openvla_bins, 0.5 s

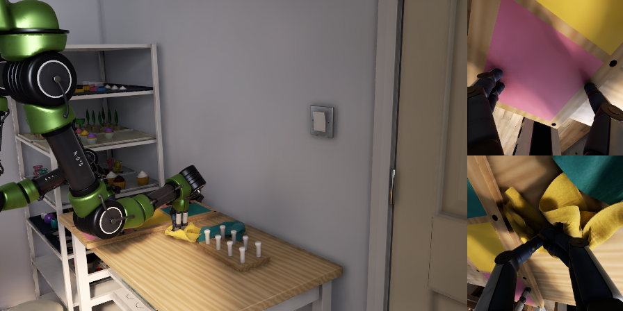R -197 250 1594, -13 90 41, 47 42 -78, 0, tips 0 -8 145, 12 2 146, -12 3 146. L -444 248 1610, 3 97 22, 85 9 -51, 126, tips 0 73 144, 12 -72 145, -12 -73 145. Base. Camera 1383, -3 -98 -21

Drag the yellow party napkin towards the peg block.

127 128 122 128 128 128 0 128 128 128 128 128 128 128 128 128 128 128 128 128 128 128 228 128 128 128 128 128 128 128 128 128 128 128 128
